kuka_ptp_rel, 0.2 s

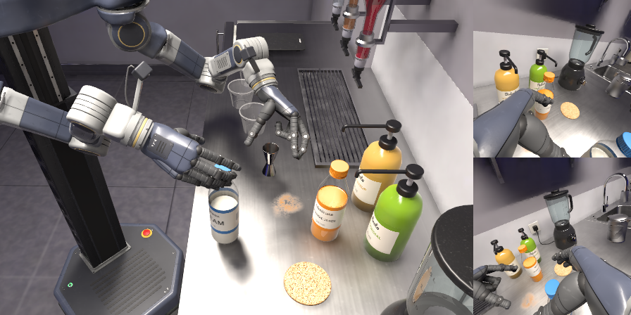R joints -61 55 46 101 -10 -83 28, 531 109 252, 12 77 -62, 99 -11 5, 96, tips 16 -10 123, 21 104 125, 4 104 125, -13 105 122, -27 100 105. L joints 68 50 -56 106 58 -68 55, 552 258 196, 32 -67 -68, -91 -42 -1, 96, tips 15 10 124, 23 -100 126, 6 -104 126, -10 -41 66, -21 -39 59. Torso joints 630. Camera 962 -244 749, -54 51 -67, 69 72 0

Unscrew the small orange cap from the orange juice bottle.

R: PTP_REL {A1 -2.46, A2 7.32, A3 -10.03, A4 -8.86, A5 -22.92, A6 -4.63, A7 10.48}
L: PTP_REL {A1 3.92, A2 -10.03, A3 -0.11, A4 -0.04, A5 -6.30, A6 8.38, A7 1.79}
